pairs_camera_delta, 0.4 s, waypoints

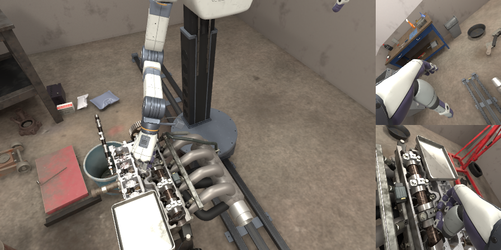R -136 149 866, 1 67 74, -36 69 -63, 0, tips 14 36 105, 19 56 108, 7 44 66, -10 41 58, -21 41 53. L 365 -229 500, 1 68 74, -44 -66 61, 96, tips 15 12 123, 21 -106 124, 4 -106 125, -13 -107 122, -28 -104 102. Base. Camera 1474, -1 -68 -74

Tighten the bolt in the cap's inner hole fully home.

R: position x=+2 y=+2 z=-1 rotation rx=-0.4 ry=-18.1 rz=-19.7 grip=+4 thumb thumb_x=+0 thumb_y=-3 thumb_z=+0 index index_x=+0 index_y=+3 index_z=+0 middle middle_x=+0 middle_y=+0 middle_z=+1 ring ring_x=+0 ring_y=+0 ring_z=+0 little little_x=+0 little_y=-1 little_z=+1 | L: position x=+1 y=+0 z=+0 rotation rx=+0.0 ry=+0.0 rz=+0.0 | base forward=+0 left=+0 turn_left=+0.0
